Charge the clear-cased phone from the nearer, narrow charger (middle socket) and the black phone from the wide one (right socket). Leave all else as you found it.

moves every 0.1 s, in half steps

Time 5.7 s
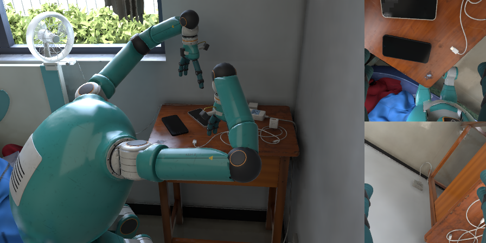C530 R524670514500600500452500588126t500425646i512574647m488574647e531646448 L499651601500600500548500412126t500575645i512426647m488426647e446627641

hold
R500496500 L500496500
R500486500e498488499 L498486501e498488499
R498476501e495474497 L498474499e495474497
R498466499e493464498 L499464498e494464495
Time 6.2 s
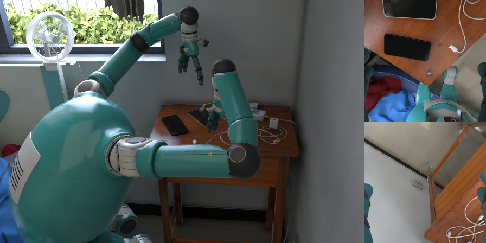C530 R524667514500600500452500588126t500425646i512574647m488574647e530643448 L499648601500600500548500412126t500575645i512426647m488426647e446624640

R499458498e493458498 L500458500e494458494
R500448500e494456502 L500450500e495454491
R500446500501500498500e495456504 L500448500e495454491
R497498497501500498500e498500494 L500498500500500500500
Re496494493
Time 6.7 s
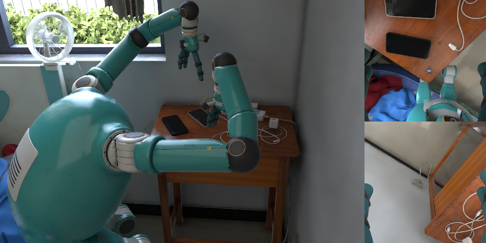C530 R524661514501600500452500588126t500425646i512574647m488574647e530639449 L499643601499600500548500412126t500575645i512426647m488426647e445619639

R498500499500500500500
hold
hold
hold
R500498500 B500499503
B500498507
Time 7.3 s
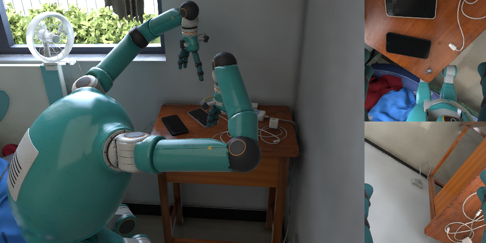C530 R524662515500600500451500587126t500425646i512574647m488574647e530638449 L499643601499600500549500413126t500575645i512426647m488426647e445619639

B500497511
B499497513
B499497515
B499497516
B499497515
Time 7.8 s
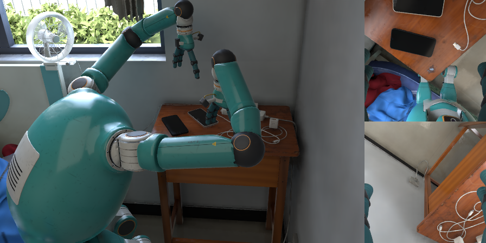C530 R524661519500600500447500585126t500425646i512574647m488574647e534638454 L494642604500600500553500415126t500575645i512426647m488426647e439619640

B500497513
B501497511
B501498507
B500499503
hold
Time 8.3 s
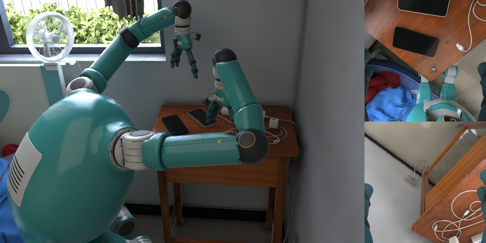C530 R525662522500600500444500583126t500425646i512574647m488574647e536638457 L492643606500600500556500417126t500575645i512426647m488426647e435619640

hold
hold
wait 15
B499496503
B496489507
B494481512
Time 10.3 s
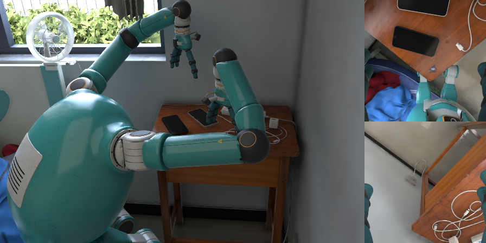C530 R525661522500600500443500582126t500425646i512574647m488574647e538638456 L492643606500600500556500417126t500575645i512426647m488426647e435619638

B492475516
B491470519
B491469520
B491469520
B492472518
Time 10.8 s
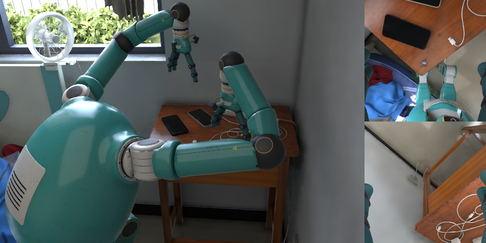C530 R530662514500600500438500578126t500425646i512574647m488574647e547638450 L491643595500600500562500422126t500575645i512426647m488426647e431619624

B493477515
B495484511
B497491506
B499497504
B500499510
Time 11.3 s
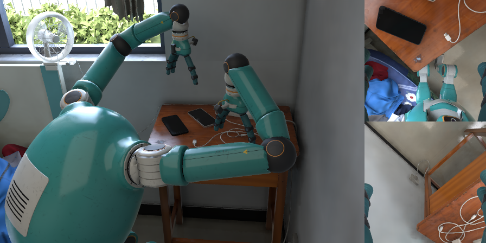C530 R532662510500600500435500576126t500425646i512574647m488574647e551638447 L490643590500600500565500424126t500575645i512426647m488426647e429619617

B500497521
B499495533
B498493544
B498491554
B499490562
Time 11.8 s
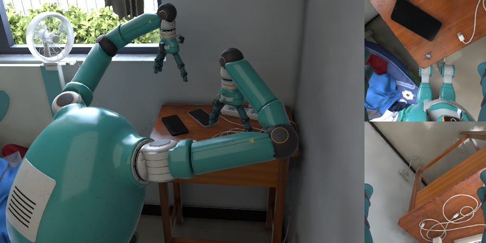C530 R530662522500600500426500568126t500425646i512574647m488574647e557638464 L479643596500600500574500432126t500575645i512426647m488426647e413619615

B499489568
B498488572
B498488575
B498488575
B499488574
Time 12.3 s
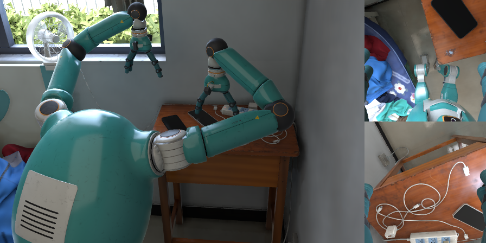C530 R519661550500600500409500542126t500425646i512574647m488574647e562638500 L448643605500600500590500457126t500575645i512426647m488426647e382619605

B499489571
B499490566
B499491559
B499492551
B499493541
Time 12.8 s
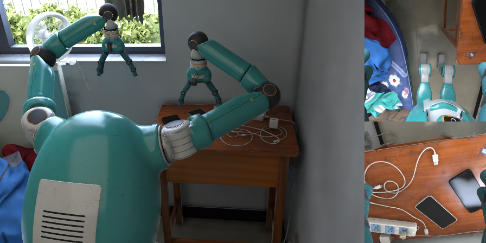C530 R505662569500600500402500519126t500425646i512574647m488574647e559638531 L423643606500600500598500481126t500575645i512426647m488426647e358619589

B499495531
B499497519
B499499508
hold
hold
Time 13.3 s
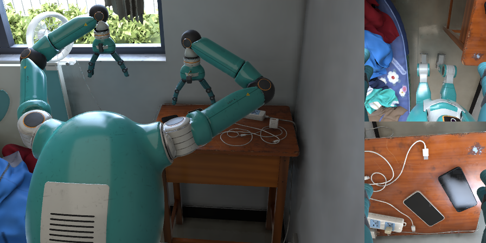C530 R500662573500600500401500513126t500425646i512574647m488574647e556638539 L416643604500600500599500487126t500575645i512426647m488426647e353619584

hold
hold
hold
R500502500e501492496 L500502500
Re504492493
Re502488493 Le495492497
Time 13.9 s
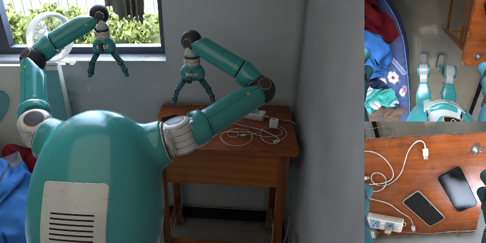C530 R500662573500600500401500513126t500425646i512574647m488574647e557637538 L416643605500600500599500487126t500575645i512426647m488426647e352618584

Re504486493 Le493488498
Re503482491 Le493486498
Re505480490 L500502500e491484498
Re505480490 Le491484498
Re505476488 Le491480498
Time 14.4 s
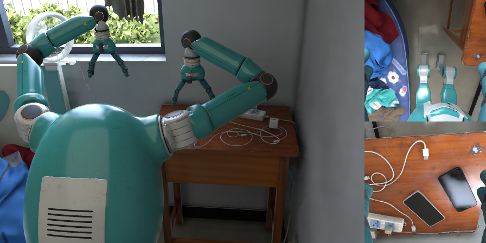C530 R500661573500600500401500513126t500425646i512574647m488574647e558632536 L416643604500600500599500487126t500575645i512426647m488426647e351614583

Re505474488 Le491480498
R500502500e504472486 Le491476497
Re504472486 Le491476497
Re503470489 Le493476496
Re503472491 L500502500e493476496
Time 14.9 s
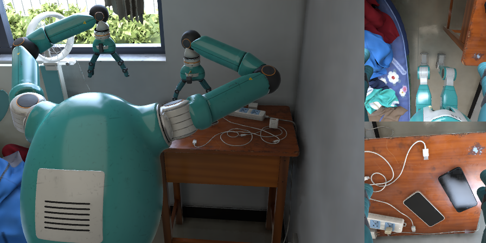C530 R500662573500600500401500513126t500425646i512574647m488574647e559624532 L416643604500600500599500487126t500575645i512426647m488426647e348607582

Re503472491 Le493476496
Re501468489 Le494472495
Re501468489 Le494470494
Re501468489 Le496470493
Re500472492 L500500500e496476495
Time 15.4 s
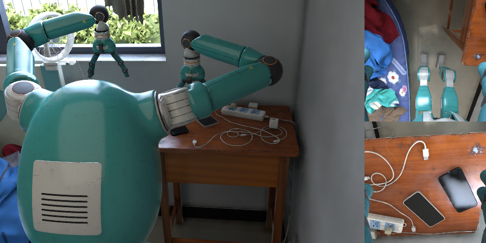C530 R500662573500600500401500513126t500425646i512574647m488574647e559616529 L416643604500600500599500487126t500575645i512426647m488426647e347600581

Re500474492 Le496474495
Re498476492 Le498476492
R500498500e498480494 L500500500e498482494
Re498484494 L500498500e500484494
Le501488496
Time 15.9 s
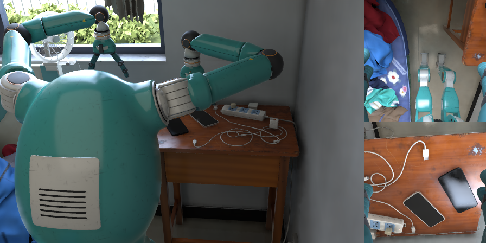C530 R500662573500600500401500513126t500425646i512574647m488574647e559611528 L416644604500600499599500487126t500575645i512426647m488426647e346595579

R501494502 L502492501
hold
R500496500
hold
hold
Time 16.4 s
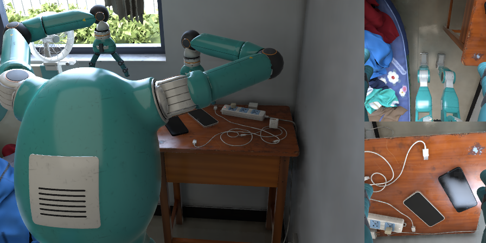C530 R500662573500600500401500513126t500425646i512574647m488574647e559610527 L416643605500600500599500487126t500575645i512426647m488426647e346593579

hold
R538510514504504499500t500501500i500499500m500499500 L463520480t500498500i500502500m500502500
R577524527508508498500t500510500i500490500m500490500 L428544461t500490500i500510500m500510500
R590526529510510497500t500512500i500488500m500488500 L417552454t500488500i500512500m500512500
R590524529510510497500t500511499i500489499m500489499 L419550453t500489500i500511500m500511500
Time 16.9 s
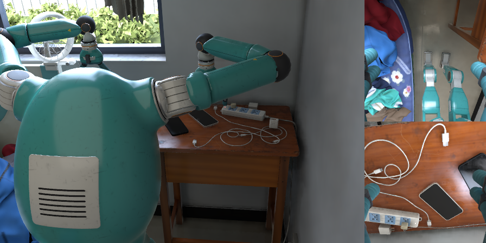C530 R516666579502600505402501519111t500435646i512563647m488563647e563609520 L401652596500600500599500487111t500565646i512437647m488437647e333596574

R591524533510510497500t500508499i500490499m500490499 L417552454t500492500i500509500m500509500
R592524535510512497500t500506500i500489500m500489500e509488468 L417554454500498500500t500494500i500504500m500504500e420508443
R590522533510512497500t500506500i500488500m500488500 L419552453t500499500i500499500m500499500e426500437
R589522532510510497500t500506500i500488500m500488500 L419550453t500498501i500506500m500506500
R589524532510510497500t500507500i500495500m500495500 L419550453t500502500i500502500m500502500
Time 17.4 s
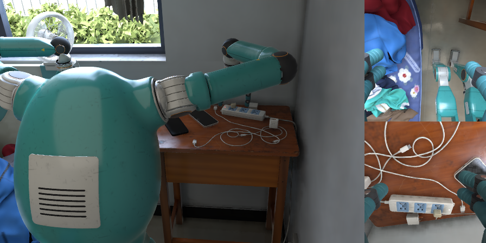C530 R539672587504599512404500528086t500445646i512548647m488548647e565607511 L381665585500600500599500488100t500559646i512442647m488442647e311599557

R582524529510510497500t500508500i500495500m500495500 L426548456t500496500i500503500m500503500
R549514517t500509500 L455528474t500484500i500511501m500511501
R516504504t500499500i500497500m500497500 L485508492t500498500i500502500m500502500
R501498502502500499500t500509500i500489499m500489499 Lt500503499i500497499m500497499
Rt500503500i500499500m500499500
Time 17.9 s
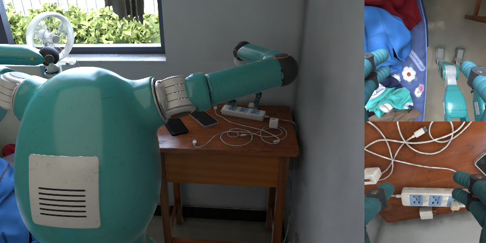C530 R550676591506598517405500532072t500452646i512541646m488541646e566608510 L370672579500600500599500488088t500553646i512448647m488448647e304599547

Rt500500499i500501500m500501500
Rt500499500
hold
Rt500502500
Ri500501500m500501500
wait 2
B504500500
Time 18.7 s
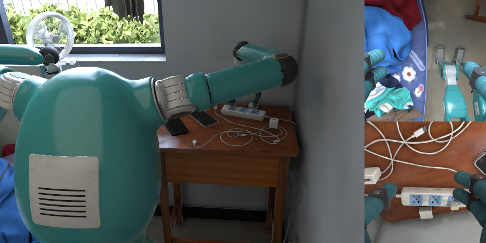C530 R550676591506598517405500532069t500456645i512542646m488542646e566608510 L370672579500600500599500488095t500557646i512444646m488444646e304599548

B517501501
B532502502
B540502503
B538501502
B526501501
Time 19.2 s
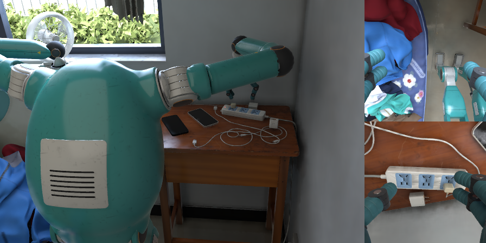C530 R551676611506598516405500531069t500456645i512542646m488542646e567608527 L371673597500600500599500489095t500557646i512444646m488444646e305599563

R500494492
hold
hold
hold
hold
